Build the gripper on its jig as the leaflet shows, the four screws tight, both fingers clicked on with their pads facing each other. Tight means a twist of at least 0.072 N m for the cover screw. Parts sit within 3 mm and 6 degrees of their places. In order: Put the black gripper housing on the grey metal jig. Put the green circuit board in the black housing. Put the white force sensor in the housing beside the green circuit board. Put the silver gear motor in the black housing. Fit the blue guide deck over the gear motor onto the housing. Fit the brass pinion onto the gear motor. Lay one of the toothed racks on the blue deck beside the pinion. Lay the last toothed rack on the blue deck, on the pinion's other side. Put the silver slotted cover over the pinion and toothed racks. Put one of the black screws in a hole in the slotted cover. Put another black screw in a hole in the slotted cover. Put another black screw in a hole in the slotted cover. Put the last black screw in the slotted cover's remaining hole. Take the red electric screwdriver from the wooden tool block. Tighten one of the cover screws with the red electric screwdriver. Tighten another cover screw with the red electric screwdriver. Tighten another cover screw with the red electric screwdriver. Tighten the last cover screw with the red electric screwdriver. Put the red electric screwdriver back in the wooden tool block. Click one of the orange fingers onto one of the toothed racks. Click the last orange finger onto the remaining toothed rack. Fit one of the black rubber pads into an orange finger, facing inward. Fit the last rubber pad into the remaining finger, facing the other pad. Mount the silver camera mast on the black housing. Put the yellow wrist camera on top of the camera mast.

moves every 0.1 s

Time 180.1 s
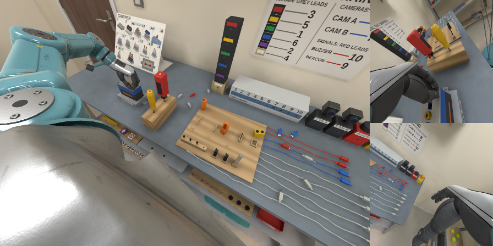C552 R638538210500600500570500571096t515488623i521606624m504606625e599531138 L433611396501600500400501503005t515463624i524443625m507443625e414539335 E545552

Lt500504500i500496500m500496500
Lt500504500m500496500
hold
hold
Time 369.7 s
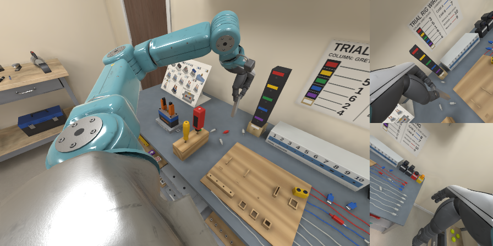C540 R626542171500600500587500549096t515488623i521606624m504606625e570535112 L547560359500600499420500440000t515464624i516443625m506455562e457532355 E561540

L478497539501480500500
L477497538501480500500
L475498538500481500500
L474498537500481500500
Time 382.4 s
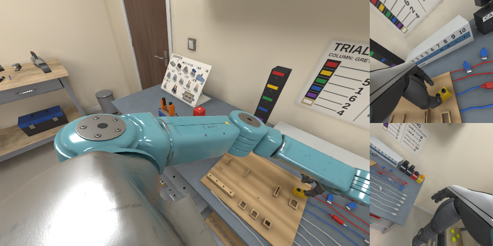C540 R626542171500600500587500549096t515488623i521606624m504606625e570535112 L611625311500600500465500406021t515478625i515428626m506457574e536561315 E561540

L500501500
hold
hold
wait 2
L501506500500501500500
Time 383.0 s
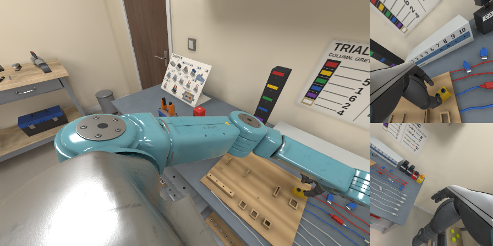C540 R626542171500600500587500549096t515488623i521606624m504606625e570535112 L611626311500600500465500406021t515478625i515428626m506457574e536561315 E561540

L501512499
L500516499500501500500
L500516500
L500514500
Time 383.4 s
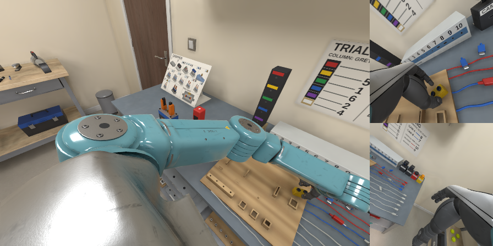C540 R626542171500600500587500549096t515488623i521606624m504606625e570535112 L612631311500600500464500407021t515478625i515428626m506457574e536564313 E561540

L500510500
L500506500
hold
L500500500
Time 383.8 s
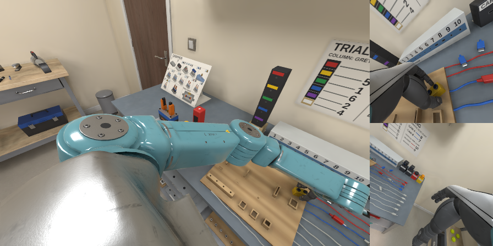C540 R626542171500600500587500549096t515488623i521606624m504606625e570535112 L612635311500600500464500407021t515478625i515428626m506457574e536566311 E561540

hold
Lt500496500i500504500
Lt500494500i500507500
Lt500494500
Lt500494500i500507500
Lt501495500i501507500
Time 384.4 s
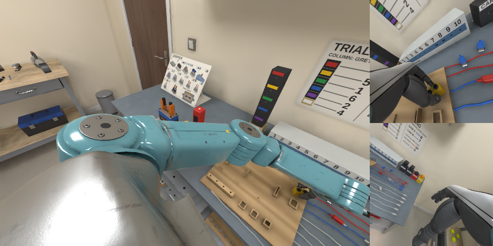C540 R626542171500600500587500549096t515488623i521606624m504606625e570535112 L612635311500600500464500407011t515472625i515435626m507457574e536566311 E561540

Lt501495500i501507500
Lt501498499i501504499
Lt500492498i501509497m500500498
Lt501487496i502513495m500500497
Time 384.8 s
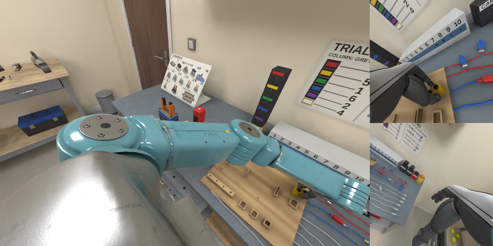C540 R626542171500600500587500549096t515488623i521606624m504606625e570535112 L612635311500600500464500407009t515471625i516438626m506456574e536566311 E561540

Lt501485495i502513495
Lt501484496i502513496m500500497
L500497500t501485496i502514496m500500497
L500493500t501486496m500500497
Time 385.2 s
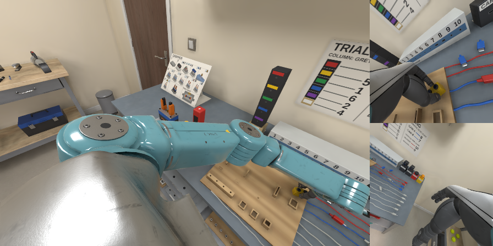C540 R626542171500600500587500549096t515488623i521606624m504606625e570535112 L612634311500600500464500407008t515470624i516438626m507456570e536565311 E561540

L499485502m500500497e501489508
L498478504
L495468510500501500500m500500497
L491463517500503501500
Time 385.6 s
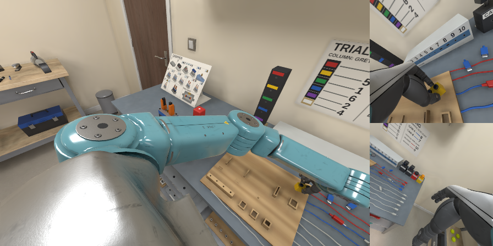C540 R626542171500600500587500549096t515488623i521606624m504606625e570535112 L611625313501600500463500407008t515470624i516438626m507456567e535560317 E561540

L485463528500504501500m500500497
L481467536500504500500
L478472542500504500500e471482539
L476477544500504501500t502486496m500499498e469483536
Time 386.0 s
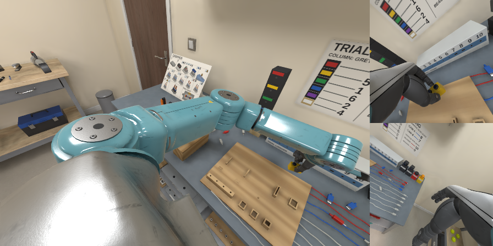C540 R627542171500600500587500549096t515488623i521606624m504606625e570535112 L604612325501600500458501409008t515470624i516438626m507456564e525553333 E561540

L475482545500504501500e466486533
L474485546499503500500e464489530
L472487546499503500500
L471488546500504500500
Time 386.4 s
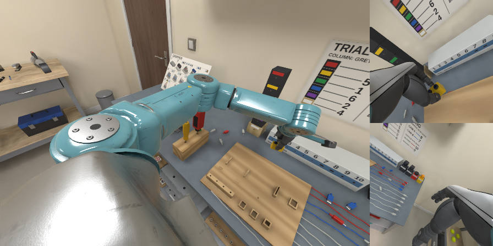C540 R627542171500600500587500549096t515488623i521606624m504606625e570535112 L593605344500600500453500412008t515470625i515438626m507455563e510548346 E561540

L469491545500504501500
L468492544500504501500
L466493543500504500500e459493515
L465494542500504500500e458492512
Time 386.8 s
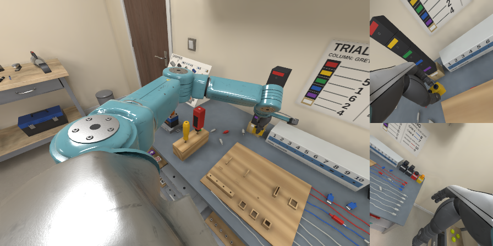C540 R627542171500600500587500549096t515488623i521606624m504606625e570535112 L580601363500600500448500415008t515470625i515438626m507455563e492545354 E561540

L463495541500504500500e459495509
L461496540500504500500e458495507
L460497538500504500500
L459497537500504500500
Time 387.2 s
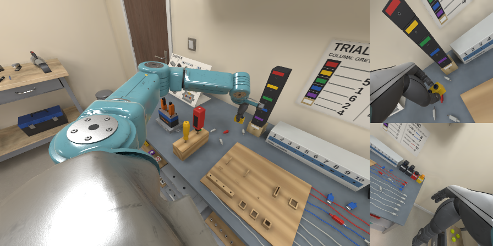C540 R626542171500600500587500549096t515488623i521606624m504606625e570536112 L564599380500600500443500418008t515470625i515438626m507455563e474543357 E561540

L457498535500504500500
L456499534500503500500
L455498532500503500500
L454499531500504500500
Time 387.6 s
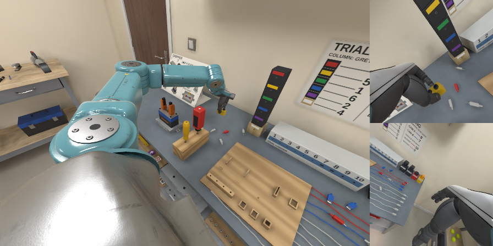C540 R626542171500600500587500549096t515488623i521606624m504606625e570535112 L543598396500600500438500422008t515470625i515438626m507455563e458542356 E561540

L452500529500504500500
L452500527500504500500
L451498525500504500500
L450497524500504500500
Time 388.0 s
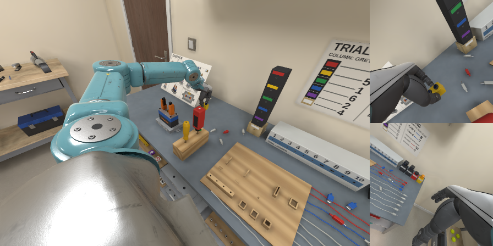C540 R626542171500600500587500549096t515488623i521606624m504606625e570535112 L523598408500600500433500426008t515470625i515438626m507455563e445540352 E561540

L450495523500504500500
L450493522500504500500
L451492521500504501500
L453494521500504501500
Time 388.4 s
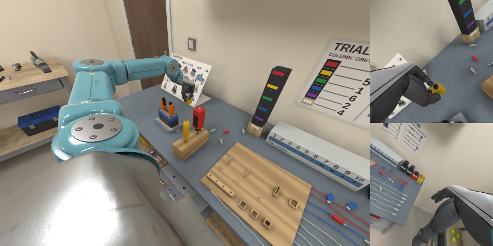C540 R626542171500600500587500549096t515488623i521606624m504606625e570535112 L501595417500600500429500429008t515470625i515438626m507455563e436538348 E561540

L458499519500504500500
L463504516500503500500
L473511512
L482515508500501501500
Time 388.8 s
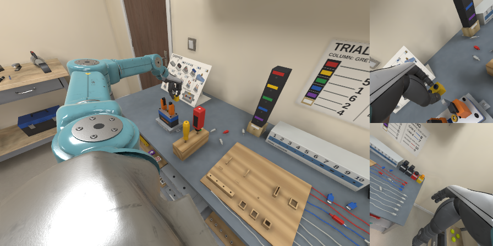C540 R626542171500600500587500549096t515488623i521606624m504606625e570535112 L486596424500600500426500432008t515470625i515438626m507455563e434538347 E561540

L490515504
L495512501
L499507500
L500503500
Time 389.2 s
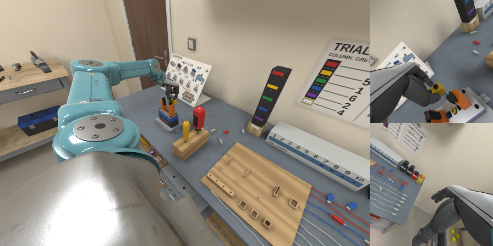C540 R626542171500600500587500549096t515488623i521606624m504606625e570535112 L483601425500600500426500433008t515470625i515438626m507455563e435539347 E561540

hold
hold
L500500500
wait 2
L500502500
L500504501
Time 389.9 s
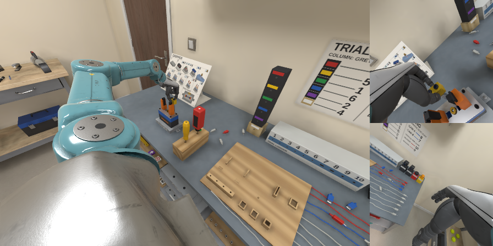C540 R626542171500600500587500549096t515488623i521606624m504606625e570535112 L483602425500600500426500433008t515470625i515438626m507455563e435539347 E561540

L500505501499500500500
L500505501
L500505501499499500500
L500505501
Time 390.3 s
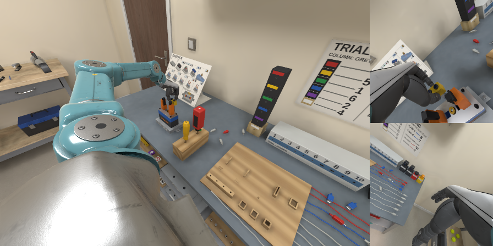C540 R626542171500600500587500549096t515488623i521606624m504606625e570535112 L483604426500600499426499432008t515470625i515438626m507455563e436539348 E561540

L501505500
L500504500
L500503500
L500502501
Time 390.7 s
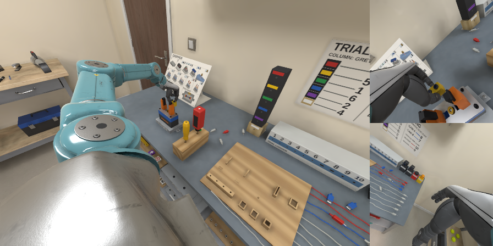C540 R626542171500600500587500549096t515488623i521606624m504606625e570535112 L483606426500600498426499432008t515470625i515438626m507455563e437540348 E561540

L500503501
L500504500
L500505500
L500505500
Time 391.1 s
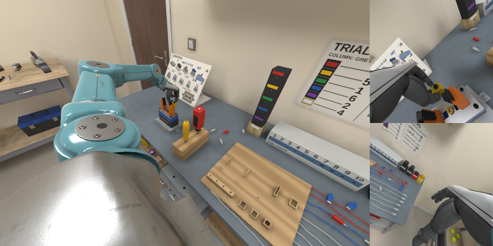C540 R626542171500600500587500549096t515488623i521606624m504606625e570535112 L483608426500600498426499432008t515470625i515438626m507455563e438540349 E561540

L500505500
L500504500
hold
hold
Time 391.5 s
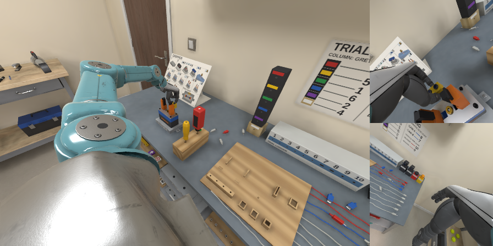C540 R626542171500600500587500549096t515488623i521606624m504606625e570535112 L483609426500600499427499432008t515470624i515438626m507455563e438540349 E561540

Lt501490497i502511496
Lt500496499i500504499
Lt500501500i500499500
Lt500501500i500498500
L500501500t500502500i500498500
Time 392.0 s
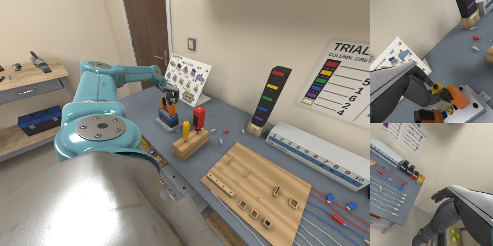C540 R626542171500600500587500549096t515488623i521606624m504606625e570535112 L483609426500600498426499432011t515472625i515437626m507455563e438540349 E561540

Lt500502500i500498500
Lt500505500i499494500m500500502
Lt500505500i500494500
L500500500t500503500m500501507
